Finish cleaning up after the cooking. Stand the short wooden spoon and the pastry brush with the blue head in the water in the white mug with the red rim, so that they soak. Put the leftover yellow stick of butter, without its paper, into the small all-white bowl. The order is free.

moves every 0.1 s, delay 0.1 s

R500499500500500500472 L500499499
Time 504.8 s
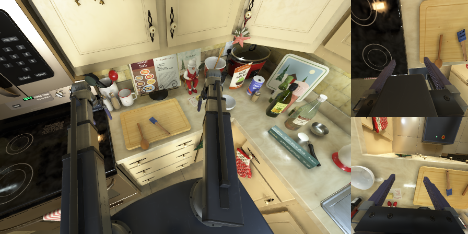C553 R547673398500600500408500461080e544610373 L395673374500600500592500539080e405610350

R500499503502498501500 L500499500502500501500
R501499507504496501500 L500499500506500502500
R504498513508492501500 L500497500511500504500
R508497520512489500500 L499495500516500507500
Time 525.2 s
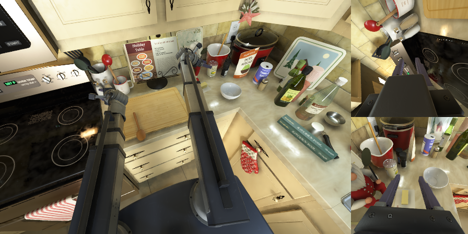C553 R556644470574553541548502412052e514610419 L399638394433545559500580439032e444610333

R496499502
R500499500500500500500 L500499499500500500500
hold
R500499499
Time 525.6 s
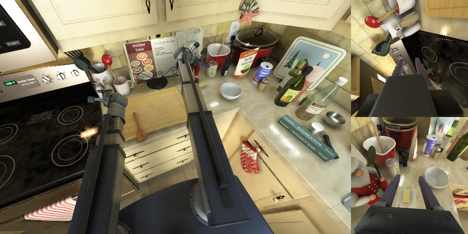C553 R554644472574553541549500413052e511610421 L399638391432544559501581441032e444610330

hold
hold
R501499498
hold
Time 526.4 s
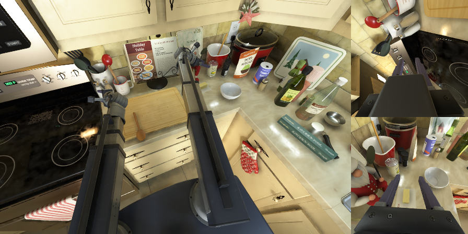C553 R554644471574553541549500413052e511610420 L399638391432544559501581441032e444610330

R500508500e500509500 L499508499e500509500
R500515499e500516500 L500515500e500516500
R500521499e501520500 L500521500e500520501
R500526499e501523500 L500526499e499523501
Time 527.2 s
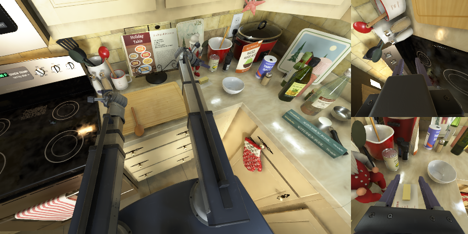C553 R554645471573555541549500413052e512609421 L399639392433545558502580440032e443609330

R499524500e500523500 L500525499e500523500
R500524500e500523500 L500525500e500523501
R500525499e501523500 L500525499e500523500
R500524499e500523499 L500524499e500523500
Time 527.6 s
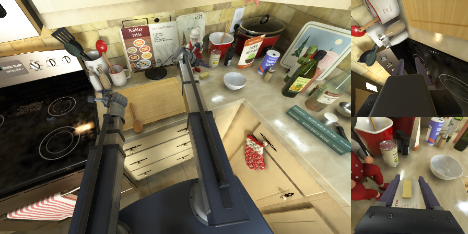C553 R554645471573555541549500413052e512609421 L399639392433545558502580440032e444609330

R500525499e500523500 L499525499e500523500
R499524499e500523500 L500525500e500523501
R500522499e500523499 L500522500e500523500
R500518499e498522499 L500517499e501522499
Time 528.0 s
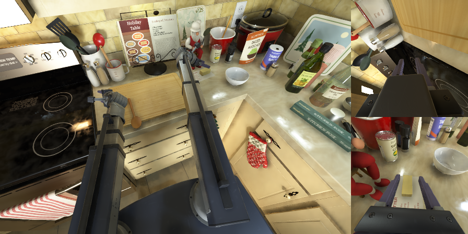C553 R554645471573555541549500413052e512609421 L399639392433545558502580440032e443609330

R500511500e499515499 L500511499e501515499
hold
hold
hold
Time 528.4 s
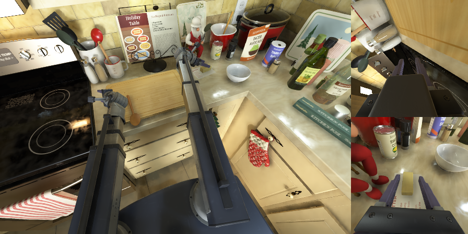C553 R554644471574553541549500413052e511610421 L399638392432544559501581441032e444610330

hold
R500505500498499503500
R501511501497499506497
R502516501496499508500
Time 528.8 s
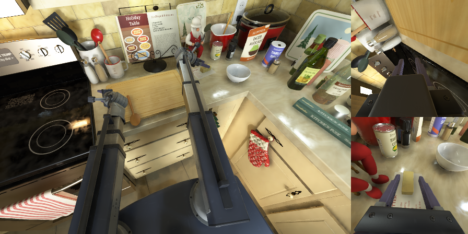C553 R554645471572556541549500413052e512610421 L399638392432544559501581441032e444610330

R502518501495499510500
R501516501495499509500
R500512500496499507497
R500506499
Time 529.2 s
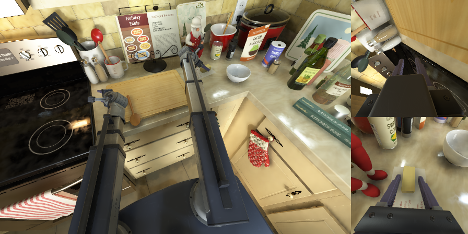C553 R555652472564567538550500414046e517610423 L399638392432544559501581441032e444610330

hold
hold
R499499500500500500497
hold
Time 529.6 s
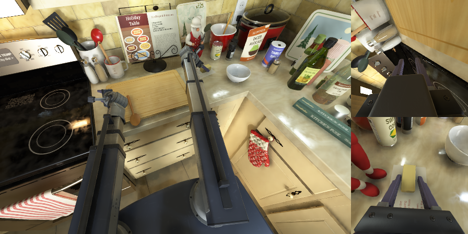C553 R555653472563569537551500414043e518610424 L399638392432544559501581441032e444610330

R499499500500500500497
R500499499
R500499499500500500497
hold
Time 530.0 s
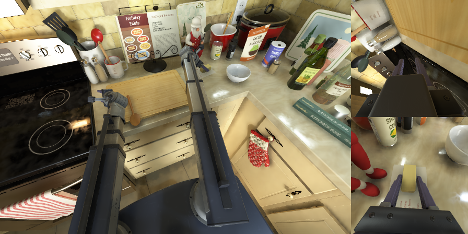C553 R555654472562569537551500414037e518610424 L399638392432544559501581441032e444610330

R500499499500500500497
hold
R500499499500500500497
hold
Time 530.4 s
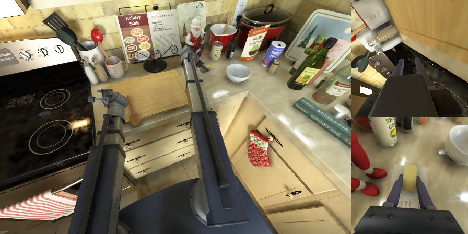C553 R555654472562569537551500414033e518610424 L399638392432544559501581441032e444610330

hold
hold
R500496500 L499497499
R500490500e500491501 L499490499e500491500
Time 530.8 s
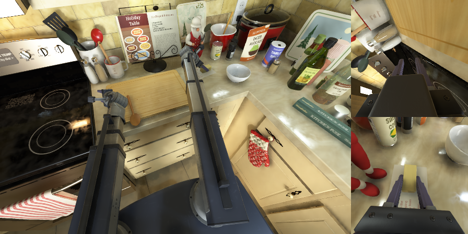C553 R555654472562569537551500414033e518610424 L399638392432544559501581441032e444610330

R500481499e500483500 L500482499e500483500
R500476499e499478500 L500477499e500478500
R499476499e499478500 L500477499e500478500
R499482500500500500497e499484500 L500483500e500484500
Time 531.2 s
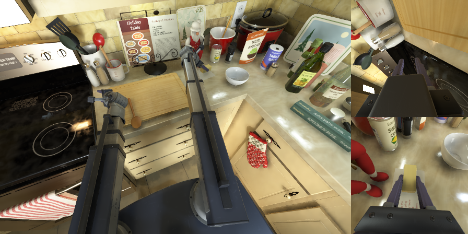C553 R555654472562569537551500414033e518611424 L399638391432544559501581441032e444611330

L500491500
hold
hold
hold
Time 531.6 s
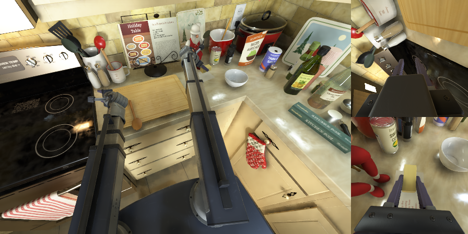C553 R555654472562569537551500414032e518610424 L399638392432544559501581441032e444610330

R500498499
hold
hold
R501493500502500497500 L502500500503499497500
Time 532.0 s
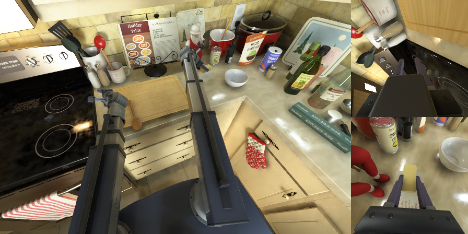C553 R555654472562569537551500414032e518610424 L399638392432544559501581441032e444610330

R503486500504500493500 L505502501505498494500
R510477498506498489500 L509503503508497490500
R521472496508496487500 L512504504510496487500
R534473492508493488500 L513504505511496485500
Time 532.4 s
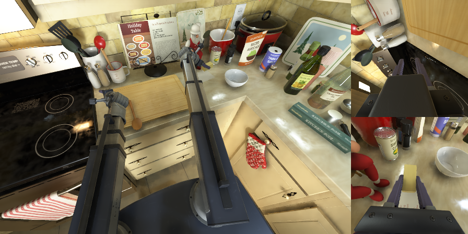C553 R558648472569559542552500415032e517610422 L402639393435546560511585448032e445610330

R544477489507491490500 L514505505511495485500
R547484485505489494500 L514504504511495485500
R549490482503488496500 L514505504511495484500
R546494478501488498500 L513505503510495484500
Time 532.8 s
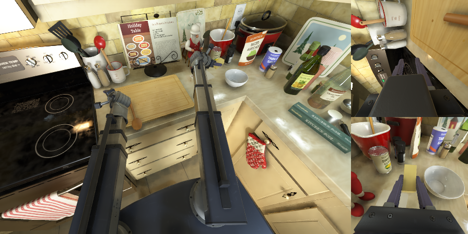C553 R573640468569548554562500421032e530610409 L407641395440549563531587462032e446610330

R544496474501488499500 L514505503510494484500
R541498470501488500500 L514505503509494484500
R538500467499487501500 L514505503509494484500
R529510471495489503500 L514504503509494484500
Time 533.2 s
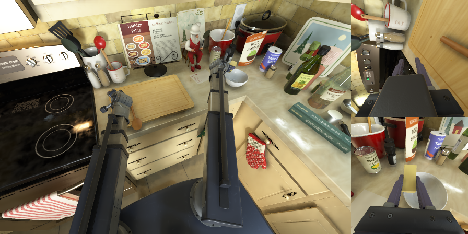C553 R594639457558546567576500435032e551610392 L413644396447553566555581479032e448610330

R521519478491492507500 L515505503509493484500
R511525488489495508500 L514505502508493484500
R505526494488498509500 L514505502507493484500
R500524498488499508500 L514505502507493483500
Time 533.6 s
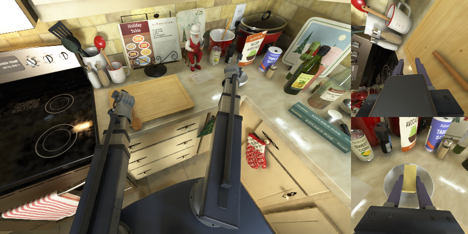C553 R602648449546559566582500443032e565610383 L419646398453556568573568495032e449610330

R499522498488500508500 L514505502507493483500
R498519497489500507500 L514505501507493484500
R498516497490500507500 L514504500506493484500
R498513497492500506500 L511503500505494487500
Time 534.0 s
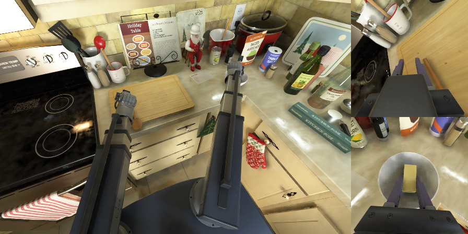C553 R601657448538574556583500444032e570610389 L425648398459560569587549510032e451610330

R498510497494500505514 L507502500503496491500
R498505497496500503500
hold
hold
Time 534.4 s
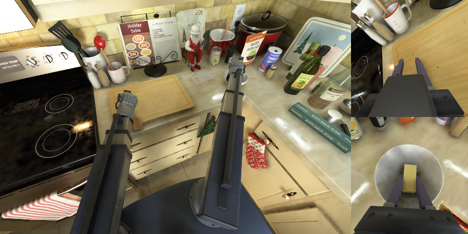C553 R601660447534580550583501444032e572610392 L428649399462561569591538516032e452610330

hold
hold
hold
hold
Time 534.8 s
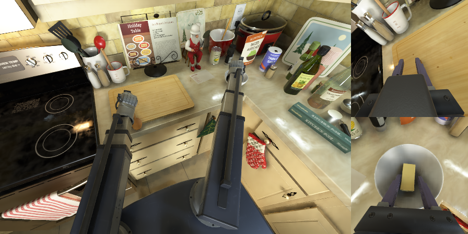C553 R601660447534580550583501444046e572610392 L428649399462561569591538515032e452610330

hold
R500498500
R500498501
hold
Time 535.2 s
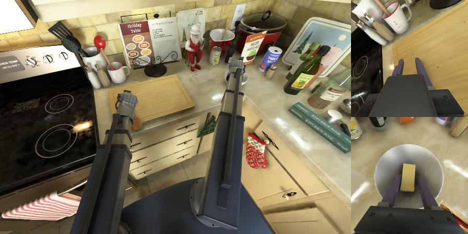C553 R601660447534580550583501444046e572610392 L428649399462561569591539515032e452610330

hold
hold
R499494499502500498500 L501500499501498497500
R499489499505500496500 L502501499502496494500
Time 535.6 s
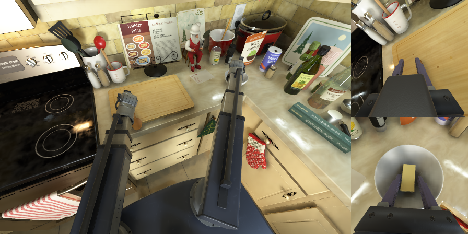C553 R601660448534580550583501443046e572610392 L428649399462561569591538516032e452610330

R498482498509500493500 L504502499503494491500
R497476498513500491500 L505503499504493488500
R495471497514500490500 L506503499504492486500
R493469497515500490500 L505503499504492486500
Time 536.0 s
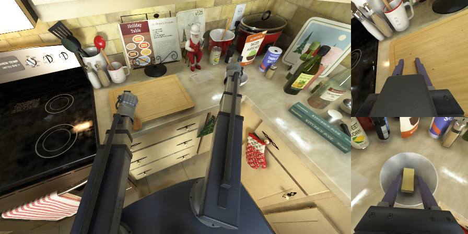C553 R601653447542568561583500444046e568610386 L430650398465563569594524525032e452610330

R483470501514498491500 L505503499504492486500
R471472506512495492500 L505503499503492487500
R459479512509493494500 L504503499502493490500
R454486516506493497500 L503502499501495493500
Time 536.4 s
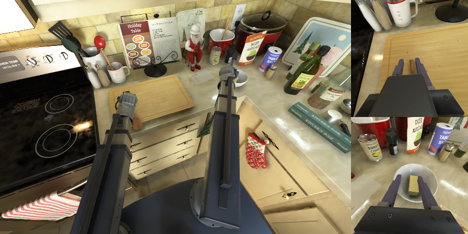C553 R592642448546550573585500447046e559610378 L433652398469566568593505537032e452610330

R453491517504493498500 L501500499501498496500
R455492515503493498500
R463493511502494499500
R474495507502495499500
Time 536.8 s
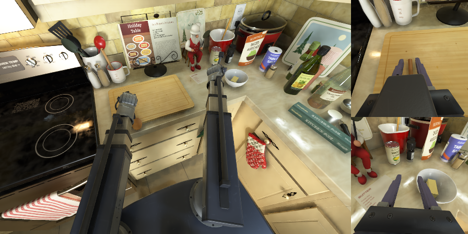C553 R573639455540545580590500456046e547610380 L433652398470567568592500540032e452610330

R487497503
hold
hold
hold
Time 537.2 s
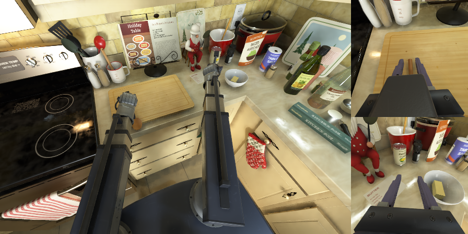C553 R568638456537544582591500459046e543610380 L433652398470567568592500540032e452610330

L501504498497500499500
R499499499 L502509495494500498500
L503513492491500496500
L503516490490500495500
